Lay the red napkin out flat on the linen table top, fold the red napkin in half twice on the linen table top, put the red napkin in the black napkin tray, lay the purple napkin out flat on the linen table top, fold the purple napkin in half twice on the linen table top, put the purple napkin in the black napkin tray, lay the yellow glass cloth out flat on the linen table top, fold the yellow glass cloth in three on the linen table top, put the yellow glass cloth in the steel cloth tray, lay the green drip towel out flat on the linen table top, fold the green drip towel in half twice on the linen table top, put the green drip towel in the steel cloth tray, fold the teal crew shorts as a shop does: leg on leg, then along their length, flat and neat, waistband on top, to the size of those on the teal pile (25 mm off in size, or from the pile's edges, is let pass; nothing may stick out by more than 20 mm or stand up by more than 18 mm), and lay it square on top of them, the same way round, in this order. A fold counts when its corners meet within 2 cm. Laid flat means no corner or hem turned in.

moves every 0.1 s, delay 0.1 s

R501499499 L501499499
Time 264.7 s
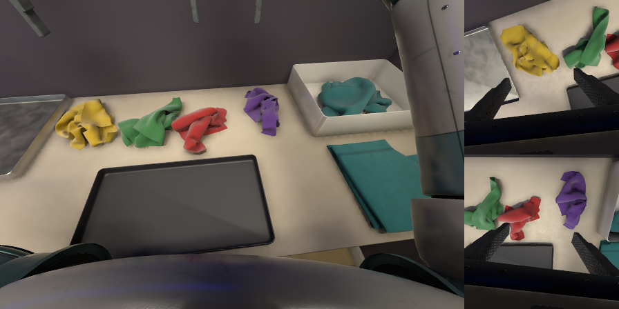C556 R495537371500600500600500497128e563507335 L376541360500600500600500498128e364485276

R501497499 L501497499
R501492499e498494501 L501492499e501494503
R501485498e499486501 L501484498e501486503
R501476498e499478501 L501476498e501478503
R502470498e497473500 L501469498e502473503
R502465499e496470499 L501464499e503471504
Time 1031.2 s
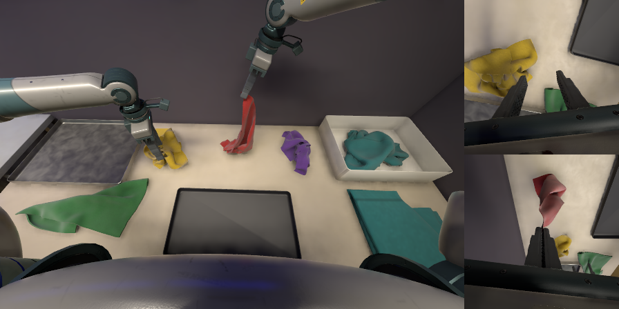C556 R511599384470595506480500402003e591504328 L432630344500600499533499406060e355552305

R539534495500500497500e527528501 L537507509501508500500
R539534495499500497500 L538507509500508500500
R540533496499500496500e528532500 L539506509500509500500
R540533495499500496500 L540505509500509500500
R540533496500500496500 L540505508500509500500
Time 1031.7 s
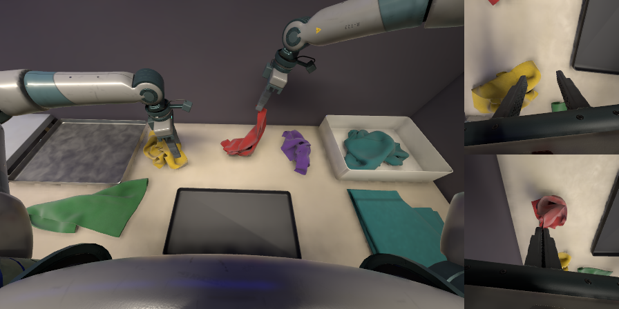C556 R526613383474596505480500402003e602513327 L447633348500600499522499402060e367553318

R541533496500500497500e525529497 L541505508500508499500e536503527
R540533497500500497500e526533496 L542504508501508499500
R539531497499500497500 L542503508501508499500
R534527497499500497500 L536502507501507500500
R527520497500500497500 L528501505500506500500
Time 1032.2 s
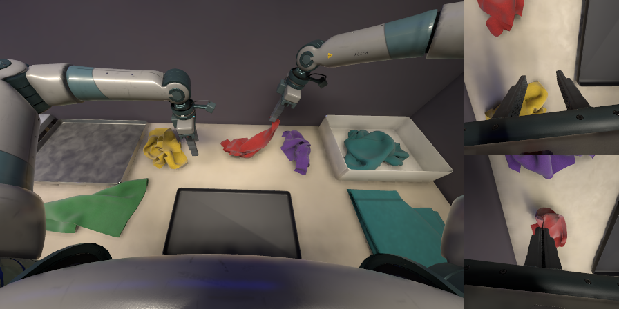C556 R542627382478597504480500402003e613525325 L463635352500600500510500400060e381554329

R516512497500500498500 L517500503
R508505498
hold
hold
hold
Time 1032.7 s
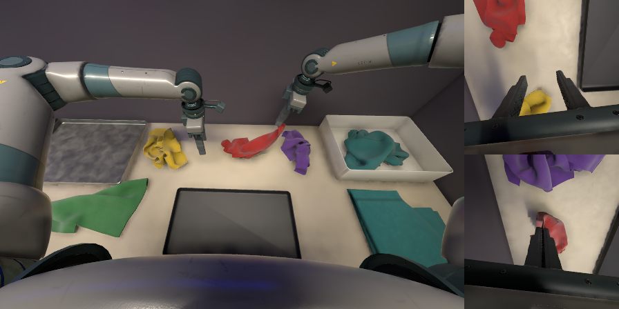C556 R548631382480598504480500402003e616528324 L469635353500600499506499400060e388555333

hold
R501499498 L505499502500500500505
R503499497 L510500505500501500507
R505500495 L517500510
R508500494500500501500e510509496 L523500514500502500504
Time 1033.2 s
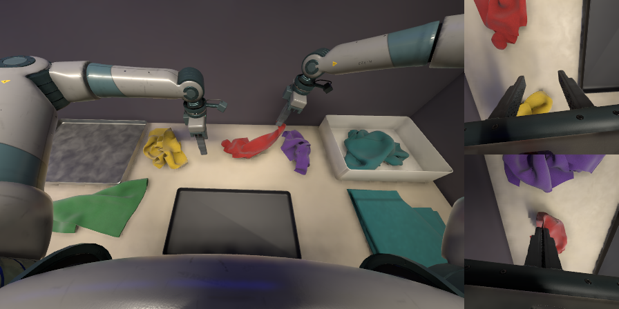C556 R549631381480598504480500402003e616528324 L471636355500600499505499400067e389555334

R509501494 L526499516501502500500
R509501494 L528499517501503500505
R509501494501500501500 L529500517
R508500493 L528500517500503500504
R509500493500500501500 L528500517
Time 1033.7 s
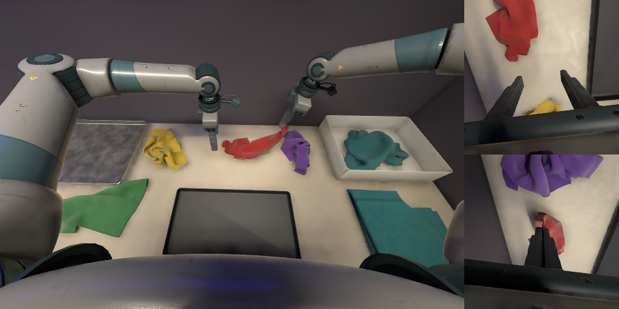C556 R552633379479598504480500402003e620530322 L482636362500600499502499400080e400556339

R508500493500500501500 L528500517501502499505
R509501494500500501500 L528500516501502499500
R508501494 L528499516501503499504e530500508
R508501494500500501500 L528499516
R509501493500500501500 L528499517501503500504
